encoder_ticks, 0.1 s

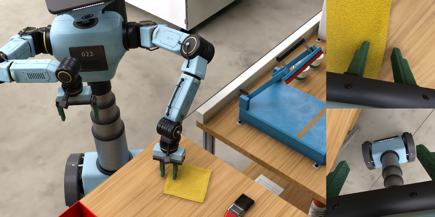R joints 107 13 -87 88 -73 97 -103, 422 -2 1110, 0 0 -100, 0 -100 0, 110. L joints -66 141 33 93 106 -39 21, 516 301 871, 20 -7 -98, -32 -95 0, 36. Torso joints 274. Camera 1630 345 2243, -73 -3 -68, 2 100 -6
3271,2194,1059,3047,1216,3157,871,110,1299,3648,2423,3103,3256,1606,2287,36,274

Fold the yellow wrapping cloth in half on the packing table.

3270,2192,1059,3043,1216,3157,869,110,1280,3654,2422,3091,3251,1621,2289,36,274
